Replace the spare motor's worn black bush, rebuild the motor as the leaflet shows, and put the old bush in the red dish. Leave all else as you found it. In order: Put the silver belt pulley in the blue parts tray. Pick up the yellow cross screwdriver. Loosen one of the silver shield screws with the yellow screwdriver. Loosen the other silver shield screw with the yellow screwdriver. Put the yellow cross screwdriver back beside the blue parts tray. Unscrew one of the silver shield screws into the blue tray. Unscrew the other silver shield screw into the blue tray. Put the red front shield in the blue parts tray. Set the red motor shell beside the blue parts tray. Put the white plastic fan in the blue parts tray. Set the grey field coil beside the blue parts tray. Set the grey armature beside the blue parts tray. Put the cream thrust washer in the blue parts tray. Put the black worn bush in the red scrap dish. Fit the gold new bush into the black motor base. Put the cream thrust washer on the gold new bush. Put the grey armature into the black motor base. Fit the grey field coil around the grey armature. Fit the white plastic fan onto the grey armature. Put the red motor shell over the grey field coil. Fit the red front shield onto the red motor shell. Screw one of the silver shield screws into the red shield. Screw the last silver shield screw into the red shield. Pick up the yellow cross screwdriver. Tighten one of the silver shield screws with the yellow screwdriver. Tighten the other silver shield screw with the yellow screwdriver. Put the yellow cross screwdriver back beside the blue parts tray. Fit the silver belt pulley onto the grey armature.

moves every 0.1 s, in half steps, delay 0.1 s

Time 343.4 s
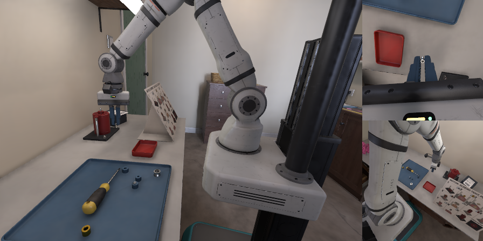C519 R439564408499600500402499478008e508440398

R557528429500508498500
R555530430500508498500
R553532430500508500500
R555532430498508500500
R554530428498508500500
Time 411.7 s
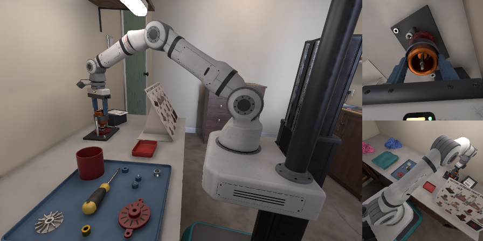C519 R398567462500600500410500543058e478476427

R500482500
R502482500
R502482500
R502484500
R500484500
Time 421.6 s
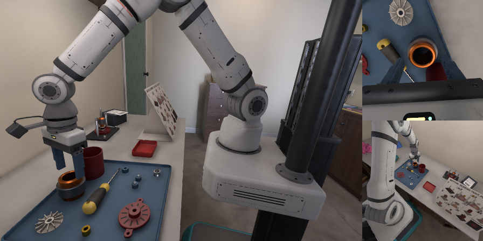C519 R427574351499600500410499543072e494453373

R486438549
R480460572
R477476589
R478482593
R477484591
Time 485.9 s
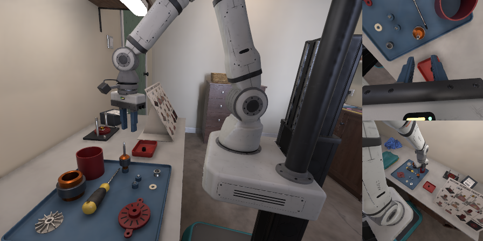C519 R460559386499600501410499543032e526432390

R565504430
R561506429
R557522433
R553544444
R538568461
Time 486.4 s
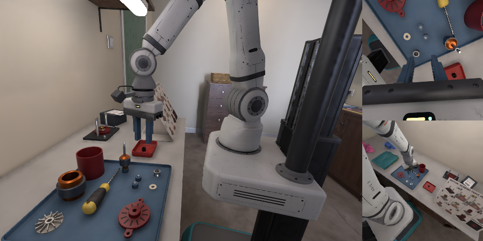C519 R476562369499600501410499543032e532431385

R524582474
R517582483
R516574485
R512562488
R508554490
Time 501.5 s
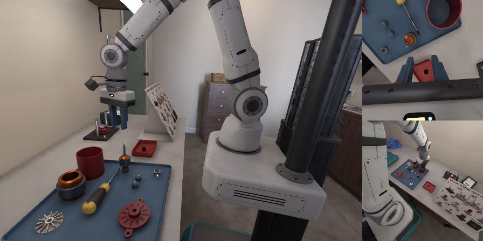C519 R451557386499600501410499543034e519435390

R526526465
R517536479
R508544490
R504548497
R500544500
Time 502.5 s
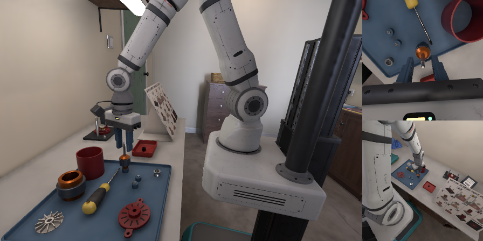C519 R455574381500600500410500543034e510439387

hold
R502500500500500500490
R502504500
R500508500
R500512500
R500512498
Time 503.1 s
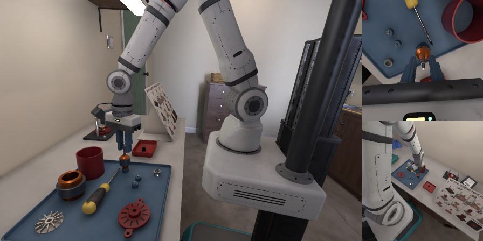C519 R455575381500600500410499543024e508440387

R500512498
R500512500
R498512500
R500510500
hold
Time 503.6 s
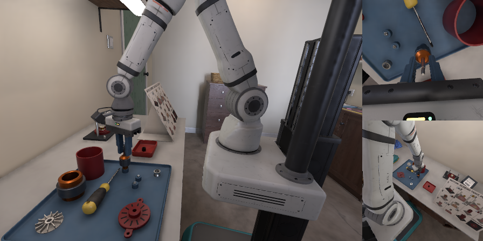C519 R455578381500600500410499543024e506441387

hold
hold
R500500500500500500476
hold
hold
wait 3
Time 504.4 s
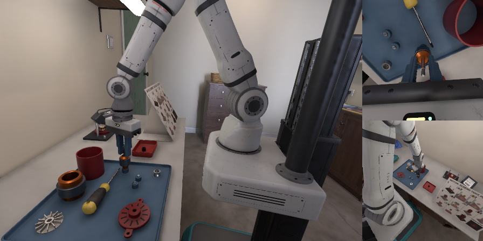C519 R455578380500600500410499543012e506442387

hold
hold
hold
R502498500500500500500
hold
hold
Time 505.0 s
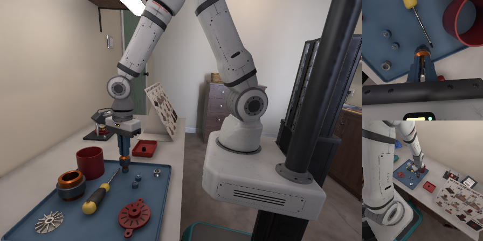C519 R455578381499600500410499543008e506441387

hold
R500492500
R500486500
R500480500
R500480500
R500480500
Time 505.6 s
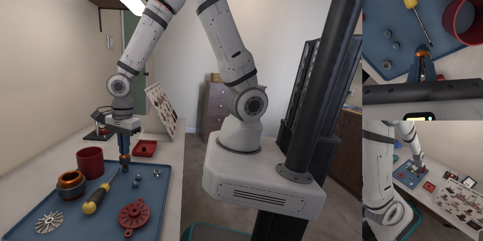C519 R455576381499600500410499543008e508440387

R500480500
R502474500
R502468500
R500454500
R498442500
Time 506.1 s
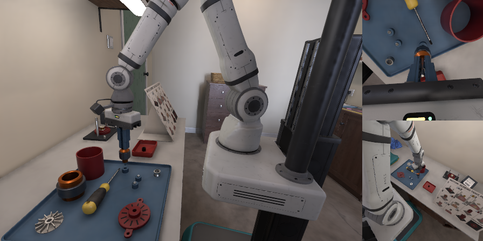C519 R455570380499600500410499543008e514437388

R495428505
R489424516
R472436539
R458456560
R448472572
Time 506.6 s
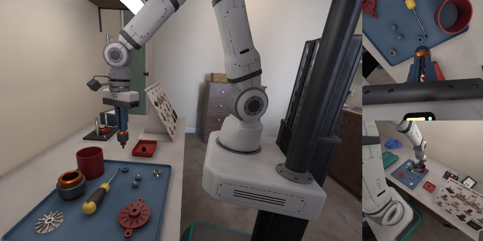C519 R451553386499600500410499543008e521434391

R446476576
R448476576
R451478578
R450478576
R448478576
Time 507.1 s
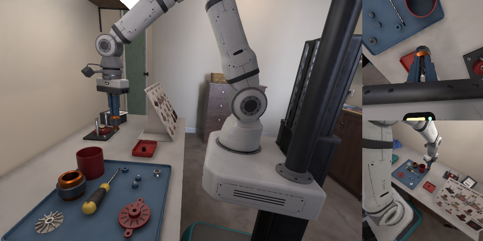C519 R438548405500600500410500543008e514437398

R446480576
R446486576
R446490576
R447492578
R449494580
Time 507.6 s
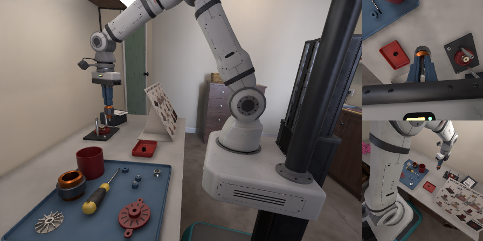C519 R424544424500600500410500543008e504444406

R451494580
R449494580
R447496578
R446496576
R448496572
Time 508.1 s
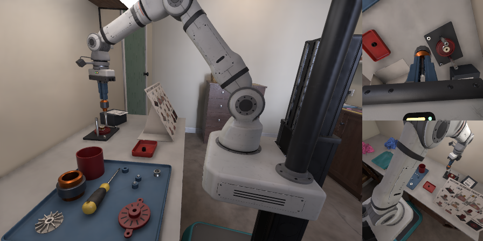C519 R411544445500600500410500543008e492454416

R451496569
R456500562
R466508553
R476518539
R486532523
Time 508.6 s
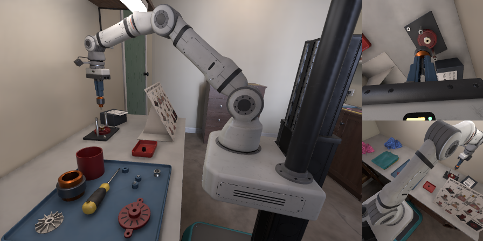C519 R400545460500600500410500543008e483467425

R492540510
R496544503
R500544500
R502546500
R502544500
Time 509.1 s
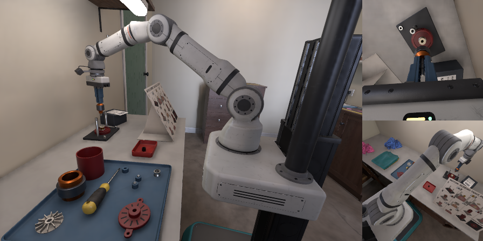C519 R398556462499600500410499543008e480472426

R502540500
R500536498
R500528498
R500518498
R502508500
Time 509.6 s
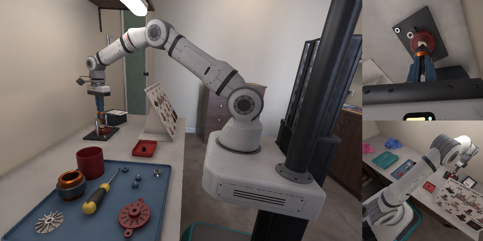C519 R398565462499600500410499543008e478475427

hold
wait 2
R500500500
R500504498
R500506498
R502506498
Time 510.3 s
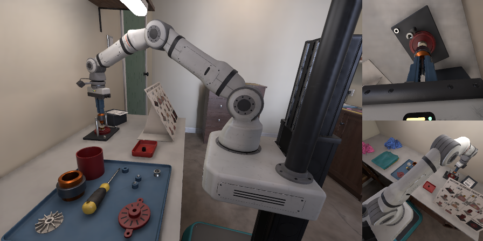C519 R398567462499600500410499543008e478475427

R502504500
R500504502
R500502502
R502502500
R502502500
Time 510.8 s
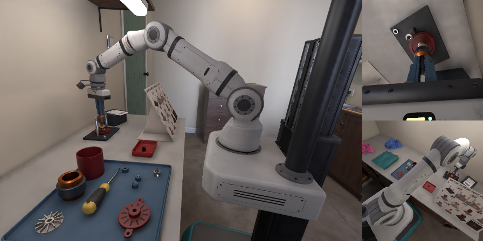C519 R398569462499600500410499543008e478476427

R500502500
R500504500
R500504498
R502504498
R500504498
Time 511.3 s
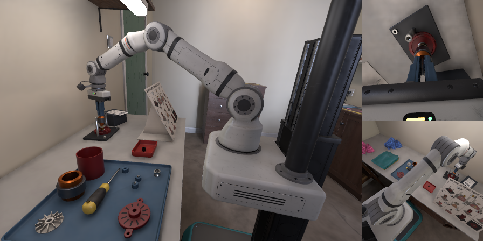C519 R398570462499600500410499543008e477477427

R500502500
R500502500
R502502500
R502504500
R500504500
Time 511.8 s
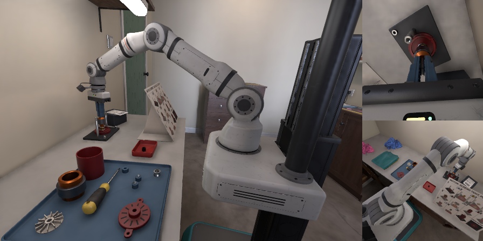C519 R398572462499600500410499543008e477477427

R500506500
R500498500
hold
hold
hold
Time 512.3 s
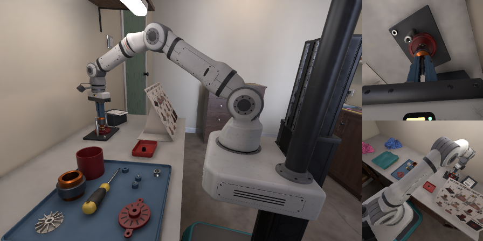C519 R398572462499600500410499543008e477477427

hold
hold
R500500500500500500532
hold
hold
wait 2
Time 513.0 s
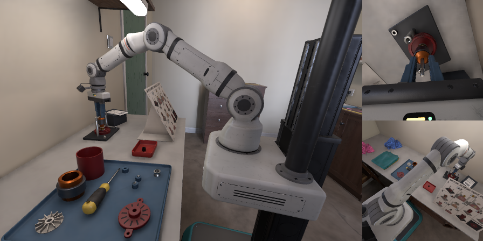C519 R398572462499600500410499543032e477477427

hold
hold
hold
R502488500500500500533
R502474500
R500456502
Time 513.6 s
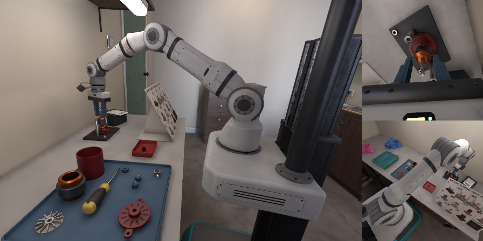C519 R398570462499600500410499543045e478476427

R500444502
R500430500
R503422493
R506434466
R513460435
